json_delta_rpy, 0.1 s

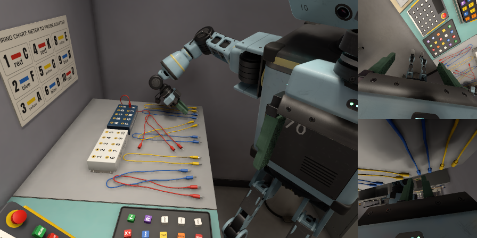R 39 -559 45, -50 58 -64, -76 -65 0, 22. L 486 116 417, 0 -1 -100, 0 -100 1, 110. Base. Camera 696 134 587, -56 -63 -53, -77 63 7

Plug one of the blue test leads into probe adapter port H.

{"right": {"position": {"x": -7.7, "y": 6.7, "z": -5.8}}}
